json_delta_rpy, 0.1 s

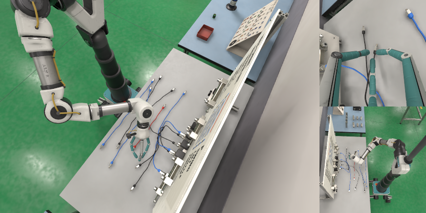R 570 -368 73, 30 -62 -72, -57 49 -66, 19, tips 0 -16 199, 14 9 199, -14 8 200. Base. Camera 709 -396 1038, -22 33 -92, 81 59 2

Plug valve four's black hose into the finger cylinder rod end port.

{"arm": {"position": {"x": 1.4, "y": 1.6, "z": 0.1}, "rotation": {"roll": 0.3, "pitch": -1.0, "yaw": -3.8}}}
